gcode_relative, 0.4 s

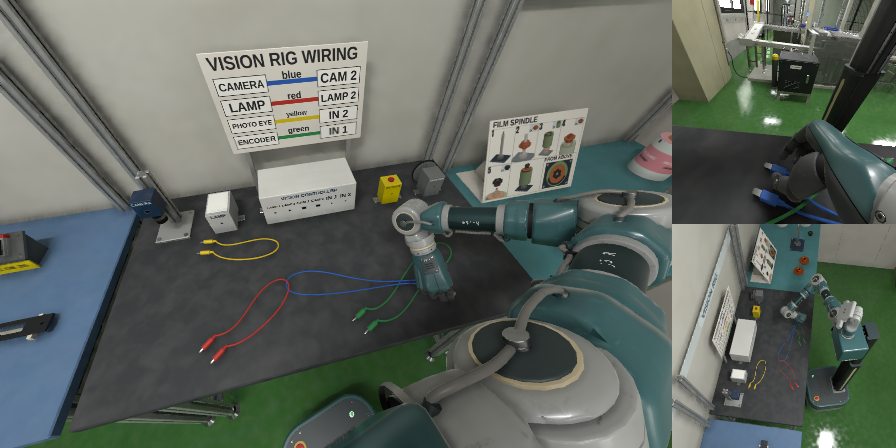R 225 -417 36, -24 -44 -86, -87 48 0, 11, tips 15 27 124, 15 63 125, 6 44 74, -10 40 66, -22 39 59. Base. Camera 120 -42 620, 57 -30 -77, -47 -88 0

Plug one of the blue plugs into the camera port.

G91 G1 X0.4 Y-0.9 Z-13.5 A0.2 B-0.1 C-0.3 S11.3
M100 (thumb) 0.0 -3.3 1.2
M100 (index) -0.2 5.9 1.0
M100 (middle) 0.0 0.0 1.8
M100 (ring) 0.1 -0.1 1.1
M100 (little) 0.9 -0.2 -0.1
